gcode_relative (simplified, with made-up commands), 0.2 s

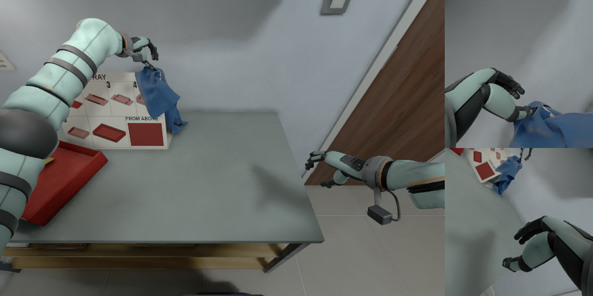R 424 -242 951, 23 12 -97, 84 48 26, 39, tips 13 14 105, 18 65 105, 4 66 105. L 812 246 1083, 44 -12 -89, -86 24 -46, 26, tips 13 -20 104, 17 -59 105, 3 -59 105. Base. Head 0 36. Camera 178 -1 1314, 68 0 -73, 0 -100 0

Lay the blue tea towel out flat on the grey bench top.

T1 G91 G1 X0.0 Y0.0 Z0.0 A0.0 B0.0 C0.0 S39.3
T2 G91 G1 X-10.3 Y-12.6 Z2.7 A2.3 B0.7 C1.4 S45.2
T2 M100 (thumb) 0.0 3.1 0.0
T2 M100 (index) 0.0 -2.7 0.0
T2 M100 (middle) 0.0 -3.0 0.0
